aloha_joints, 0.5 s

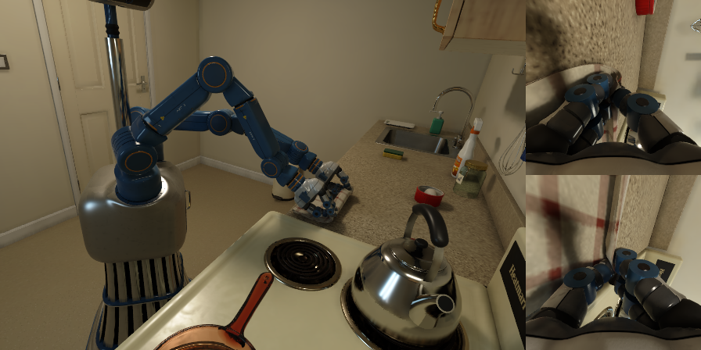R joints -17 42 -42 110 31 -28 -10, 593 -397 33, 69 -50 -53, 42 -31 85, 0, tips 0 -8 116, 18 7 119, -17 8 120. L joints -29 86 -12 35 70 12 99, 735 -255 33, 68 -61 -40, 30 -27 91, 0, tips 0 6 116, 17 -9 120, -18 -9 120. Torso joints 142. Camera 157 -1069 471, 28 87 -40, 96 -27 8
[-0.504, 1.507, -0.208, 0.607, 1.220, 0.201, 1.724, 0.00, 0.000, 0.006, 0.116, 0.017, -0.009, 0.120, -0.018, -0.009, 0.120, -0.294, 0.737, -0.729, 1.912, 0.545, -0.481, -0.182, 0.00, 0.000, -0.008, 0.116, 0.018, 0.007, 0.119, -0.017, 0.008, 0.120, 0.142]

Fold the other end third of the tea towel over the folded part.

[-0.306, 1.526, 0.402, 0.667, 1.077, 0.009, 1.278, 0.35, 0.000, 0.034, 0.116, 0.015, -0.034, 0.117, -0.015, -0.033, 0.118, -0.292, 0.740, -0.731, 1.903, 0.547, -0.473, -0.185, 0.35, 0.000, -0.033, 0.116, 0.015, 0.032, 0.118, -0.015, 0.032, 0.118, 0.142]
